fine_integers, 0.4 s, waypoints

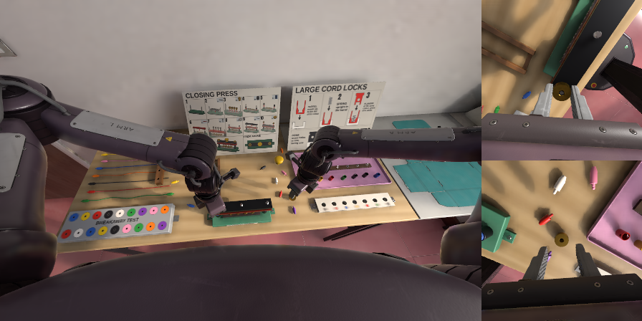R 383 -229 70, -1 0 -100, 61 -79 0, 44. L 314 82 124, 0 0 -100, -88 -47 0, 27. Base. Head -2 56. Camera 127 -2 686, 55 -2 -83, -3 -100 0
38297,-22895,6962,-29706,-10197,85,4364,31426,8218,12406,-26871,16210,-51,2748,0,0,0,-282,9811

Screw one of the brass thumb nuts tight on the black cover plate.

38290,-22940,7043,-29700,-10202,97,4364,31330,8107,12361,-17631,26019,-2,0,1,-16,-5,-304,9806
